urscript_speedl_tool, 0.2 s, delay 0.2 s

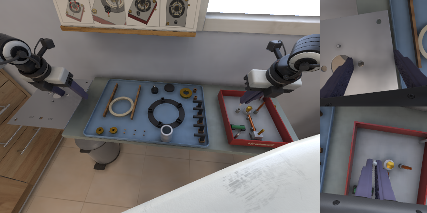R 330 416 359, 3 95 31, 100 0 -8, 7. L -351 428 395, 3 95 31, 99 0 -10, 81. Base. Head -20 52. Camera 517, 0 79 62, 100 0 0

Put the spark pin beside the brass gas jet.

speedl(in_tool([-0.013, 0.010, 0.036, 0.00, 0.00, 0.00]), a=5) # right
rq_move(245) # right
speedl(in_tool([0.000, 0.000, 0.000, 0.00, 0.00, 0.00]), a=5) # left
rq_move(113) # left
set_base([0.000, 0.000, 0.00])
set_head([0.00, 0.00])
